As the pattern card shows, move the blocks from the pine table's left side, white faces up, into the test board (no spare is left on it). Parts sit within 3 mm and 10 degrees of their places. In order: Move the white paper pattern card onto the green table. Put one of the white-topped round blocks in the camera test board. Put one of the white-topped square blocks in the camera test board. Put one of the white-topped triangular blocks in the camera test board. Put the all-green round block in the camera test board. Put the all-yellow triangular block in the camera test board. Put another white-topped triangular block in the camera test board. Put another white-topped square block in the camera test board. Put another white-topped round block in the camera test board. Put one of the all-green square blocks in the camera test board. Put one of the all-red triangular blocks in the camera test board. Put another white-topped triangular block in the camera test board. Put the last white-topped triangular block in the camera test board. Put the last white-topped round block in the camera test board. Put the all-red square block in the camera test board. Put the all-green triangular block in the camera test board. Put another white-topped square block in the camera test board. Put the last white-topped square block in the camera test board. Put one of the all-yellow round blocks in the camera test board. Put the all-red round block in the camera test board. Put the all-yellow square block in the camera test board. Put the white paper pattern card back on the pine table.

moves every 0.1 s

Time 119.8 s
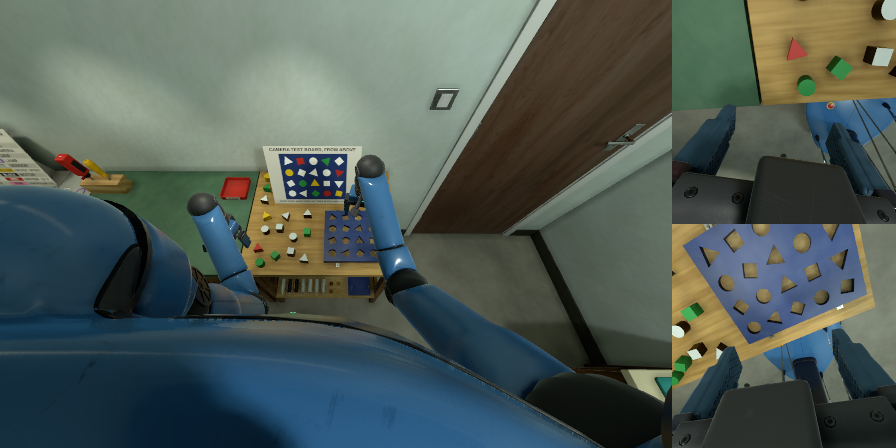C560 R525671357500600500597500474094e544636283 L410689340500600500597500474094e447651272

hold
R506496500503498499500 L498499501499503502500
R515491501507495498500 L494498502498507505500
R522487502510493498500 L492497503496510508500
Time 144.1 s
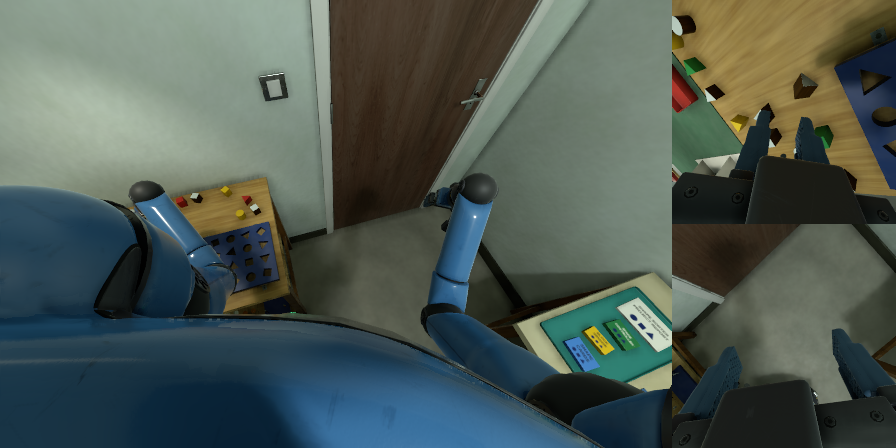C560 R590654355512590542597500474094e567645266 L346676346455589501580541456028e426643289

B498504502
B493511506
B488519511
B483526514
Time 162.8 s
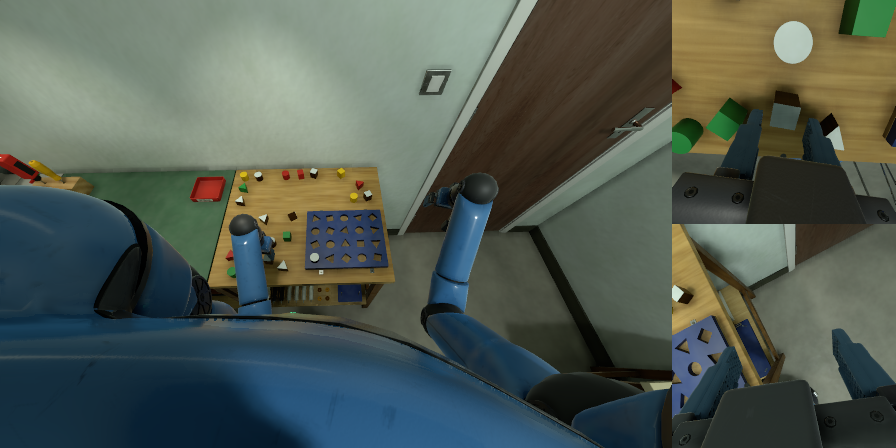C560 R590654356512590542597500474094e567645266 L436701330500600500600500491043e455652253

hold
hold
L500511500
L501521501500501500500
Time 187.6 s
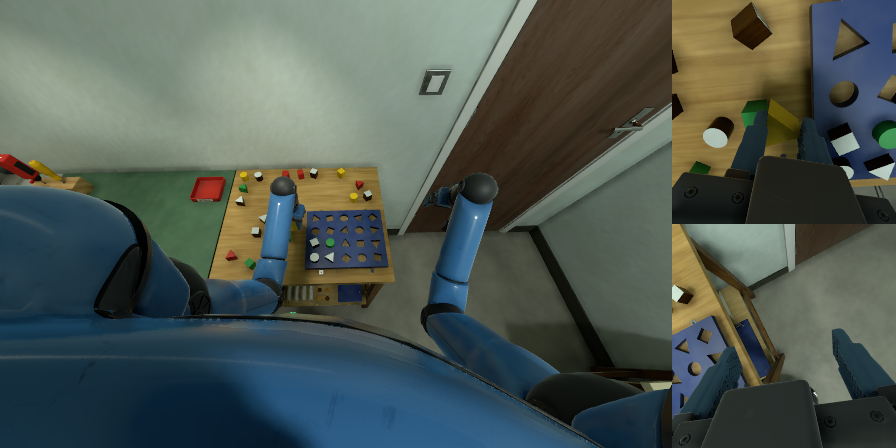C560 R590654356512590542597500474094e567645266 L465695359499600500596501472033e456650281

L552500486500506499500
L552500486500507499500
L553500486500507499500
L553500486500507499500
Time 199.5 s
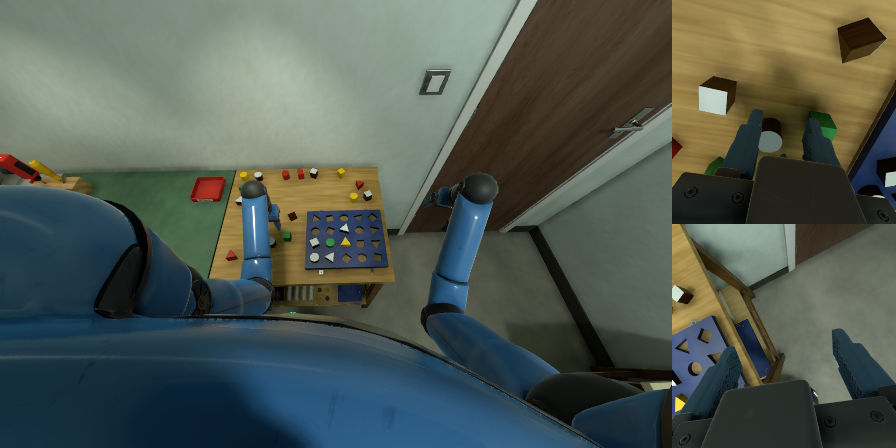C560 R590654356512590542597500474094e567645266 L436699360501600500600499503043e450650282

L452501499500503501500
L463504499500503501500
L477505500
L491502500
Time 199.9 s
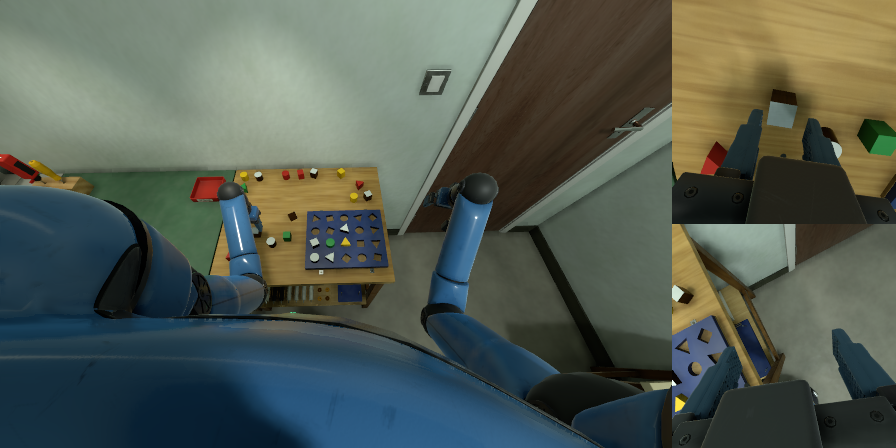C560 R590654356512590542597500474094e567645266 L419701360500600500600500499043e445649284

hold
hold
hold
L501511501
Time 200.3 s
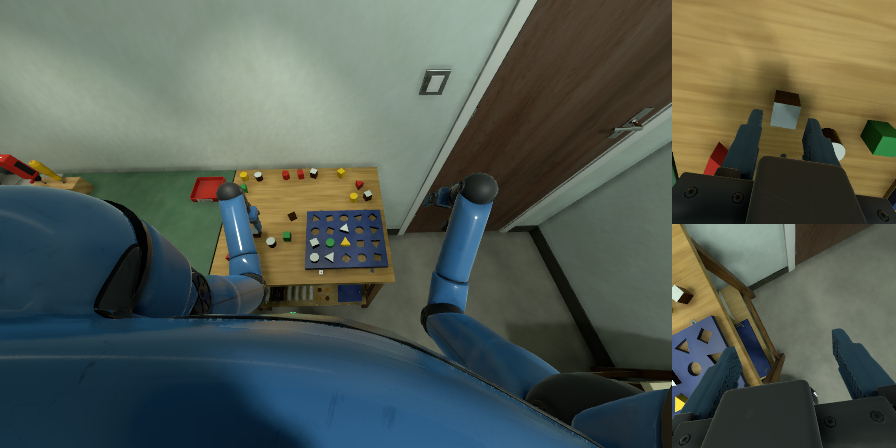C560 R590654356512590542597500474094e566645266 L419701359500600500600500499043e445649284

L501522502
L501520501500501500500
L500511500
L500505499
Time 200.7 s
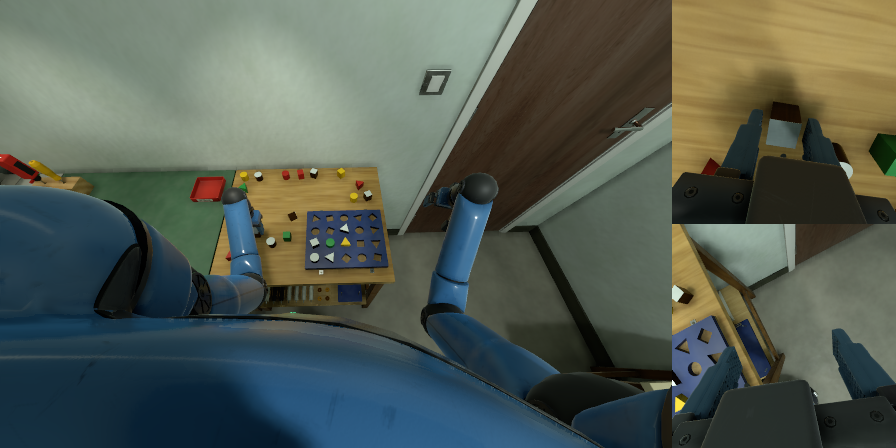C560 R590654355512590542597500474094e567645266 L419709360500600500600500498043e445649284

hold
L500500500
L500500500500500500460
L500500500500500500460
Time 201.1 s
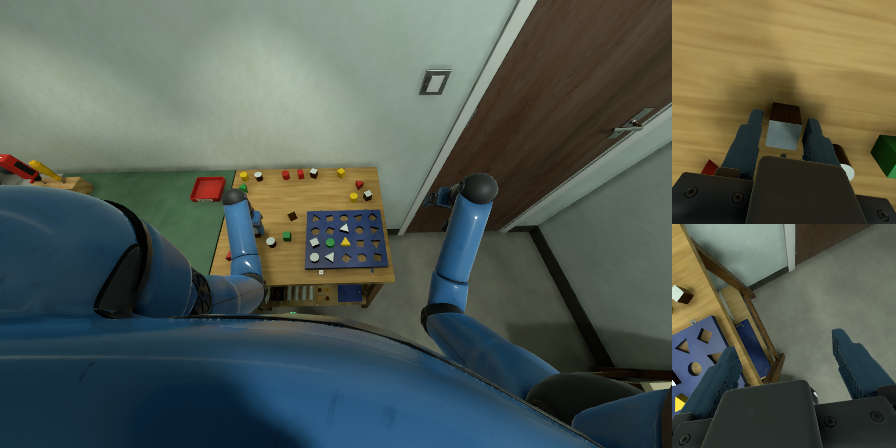C560 R590654356512590542597500474094e567645266 L419709360500600500600500498043e445649284

L500499500500500500460
hold
L500500500500500500467
L500500500
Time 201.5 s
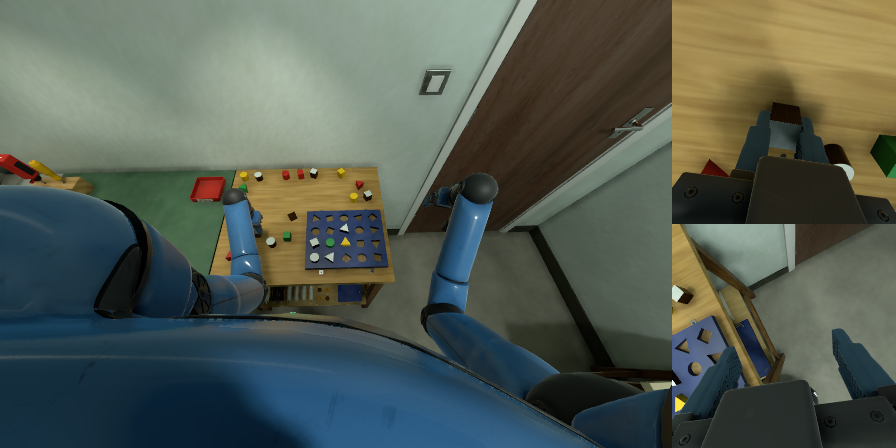C560 R590654356512590542597500474094e567645266 L419709360500600500600500498028e445649284

L501497500
L505484500
L512470500500501500500
L526468500500504500500
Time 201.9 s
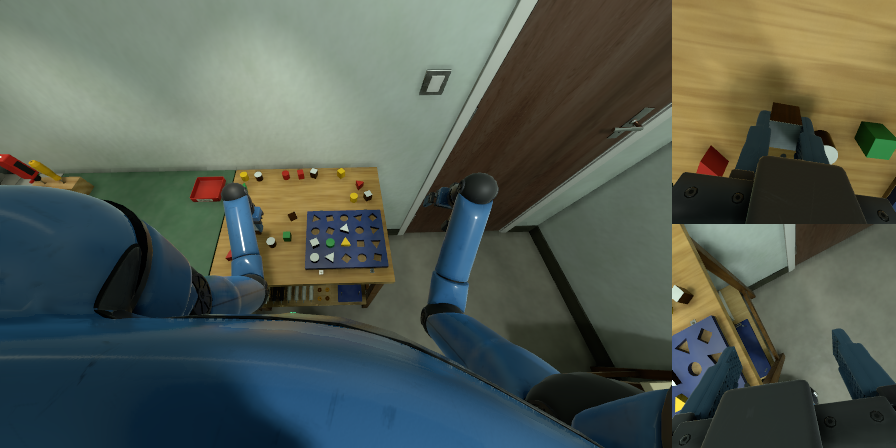C560 R590654355512590542597500474094e567645266 L422702360499600500600501498028e446649284

L539473501500506499500
L547484501500507499500
L551494501499508500500
L553498501499508500500
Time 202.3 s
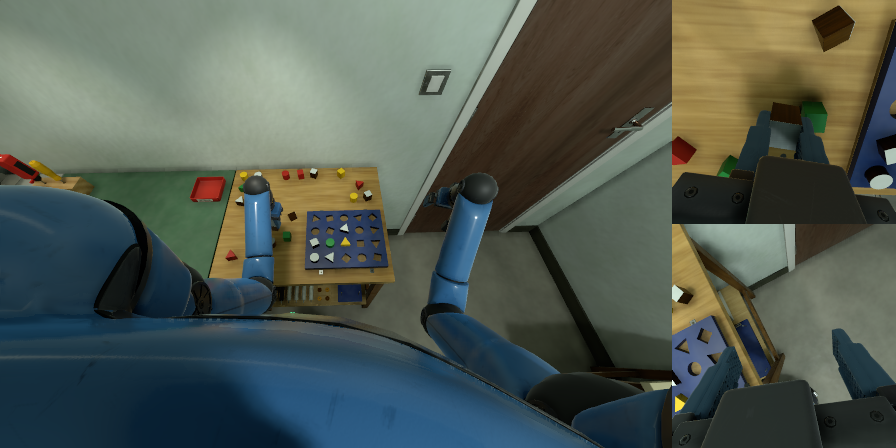C560 R590654356512590542597500474094e567645266 L441694360499600500599501487028e451649282

L553499502500508499500
L553500501500508499500
L553500501500507499500
L552500501500507499500
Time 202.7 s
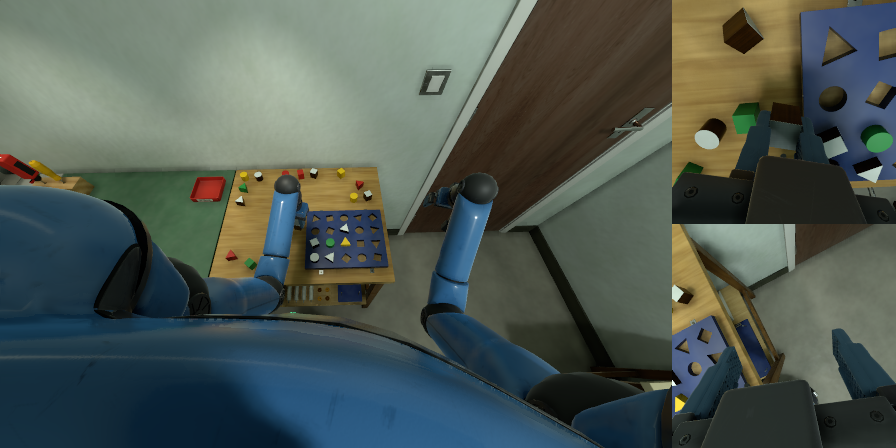C560 R590654356512590542597500474094e567645266 L468694361500600500597500474028e456649283

L552500501500508499500
L553501501500508499500
L551502502500508500500
L541506501500506500500
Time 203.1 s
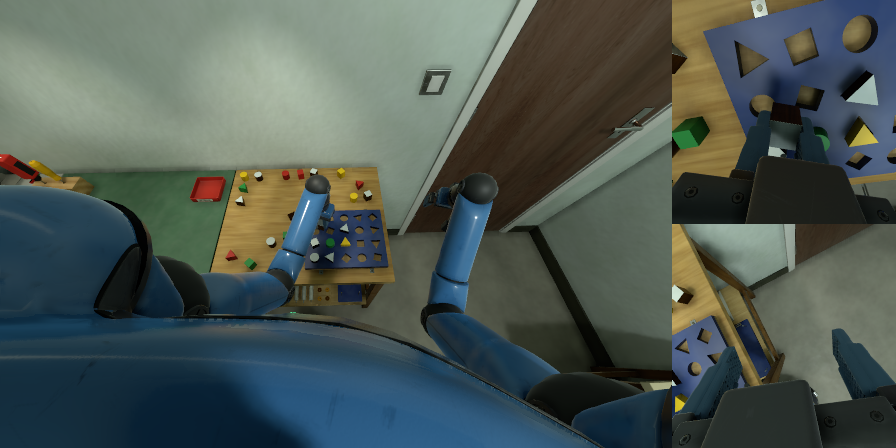C560 R590654356512590542597500474094e567645266 L491695361499600500593501463028e463648287

L530509501500504499500
L516507500
hold
hold
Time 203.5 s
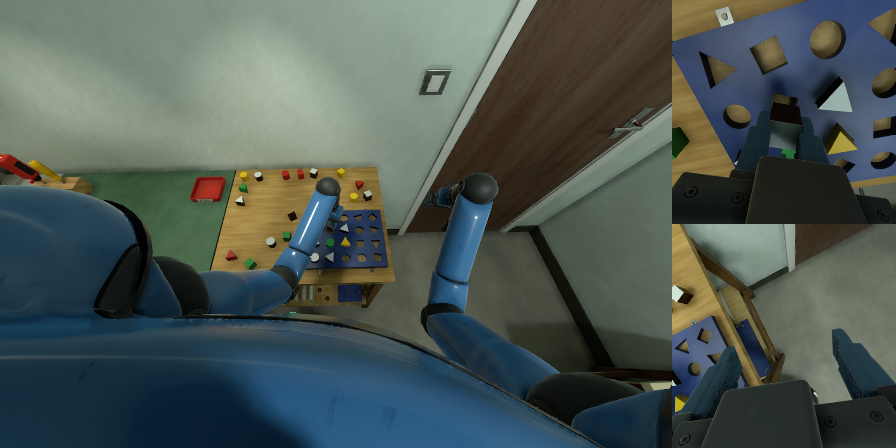C560 R590654356512590542597500474094e567645266 L496698361500600500592500461028e466647288

hold
L500508500
L500516500499500500500
L499516500
